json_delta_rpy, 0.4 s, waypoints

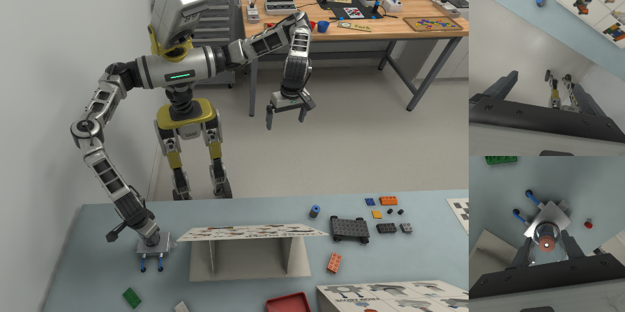R 593 -240 98, 0 0 -100, -77 -64 0, 55. L 446 300 343, 0 0 -100, 0 -100 0, 110. Base. Camera 1019 -54 958, -61 18 -77, 30 95 -1

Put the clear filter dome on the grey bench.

{"right": {"position": {"x": -1.3, "y": -3.9, "z": 71.2}, "rotation": {"roll": 0.0, "pitch": -0.1, "yaw": -13.8}, "grip": 0.38}, "left": {"position": {"x": -0.8, "y": 0.3, "z": 0.3}}, "base": {"forward": 0.1, "left": 0.0, "turn_left": 0.0}}
